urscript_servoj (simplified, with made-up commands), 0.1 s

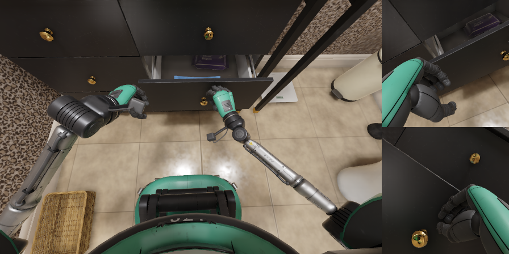R joints 11 32 -34 99 -96 -19 123, 541 -110 536, 66 25 -71, 68 19 71, 5, tips 15 37 124, 21 57 125, 4 57 125, -13 58 122, -28 60 109. L joints 8 36 -18 141 15 -76 45, 436 131 649, 1 -23 -97, -100 -1 0, 30, tips 15 -24 124, 21 -69 126, 4 -70 126, -12 -70 122, -28 -72 109. Torso joints 87. Base. Head -3 50. Camera 219 -4 1076, 33 -3 -94, -5 -100 2
right: servoj([0.1942, 0.5581, -0.5961, 1.7312, -1.6728, -0.3286, 2.1505])
right: rq_move(241)
right: set_thumb([0.015, 0.037, 0.124])
right: set_index([0.021, 0.057, 0.125])
right: set_middle([0.004, 0.057, 0.125])
right: set_ring([-0.013, 0.058, 0.122])
right: set_little([-0.028, 0.060, 0.109])
left: servoj([0.1416, 0.6237, -0.3155, 2.4609, 0.2559, -1.3276, 0.7891])
left: rq_move(175)
left: set_thumb([0.015, -0.024, 0.124])
left: set_index([0.021, -0.069, 0.126])
left: set_middle([0.004, -0.070, 0.126])
left: set_ring([-0.012, -0.070, 0.122])
left: set_little([-0.028, -0.072, 0.109])
set_torso([0.087])
set_base([0.000, 0.000, 0.0000])
set_head([-0.0509, 0.8721])

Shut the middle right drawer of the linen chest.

right: servoj([0.2570, 0.5447, -0.6129, 1.6731, -1.6960, -0.3206, 2.1920])
right: set_ring([-0.013, 0.061, 0.122])
left: servoj([0.1428, 0.6233, -0.3155, 2.4594, 0.2573, -1.3276, 0.7886])
left: rq_move(174)
left: set_thumb([0.015, -0.025, 0.125])
left: set_middle([0.004, -0.069, 0.125])
set_head([-0.0486, 0.8747])
